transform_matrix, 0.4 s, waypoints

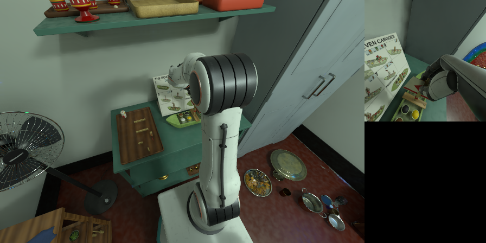R 643 -202 218, 26 -8 -96, 2 -100 9, 6, tips 21 52 176, 34 78 178, 9 82 178, -14 60 81, -31 59 73. Base. Camera 14 129 788, 61 -23 -76, -35 -94 0
matrix: 0.965 0.017 0.261 0.643 0.040 -0.996 -0.082 -0.202 0.258 0.090 -0.962 0.218; gripper: 0.006; thumb: 0.021 0.052 0.176; index: 0.034 0.078 0.178; middle: 0.009 0.082 0.178; ring: -0.014 0.060 0.081; little: -0.031 0.059 0.073
base: 0.000 0.000 0.000

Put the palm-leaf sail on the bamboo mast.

matrix: 0.965 0.017 0.261 0.643 0.040 -0.996 -0.082 -0.201 0.258 0.090 -0.962 0.203; gripper: 0.000; thumb: 0.020 0.057 0.175; index: 0.033 0.076 0.177; middle: 0.009 0.078 0.176; little: -0.030 0.059 0.073
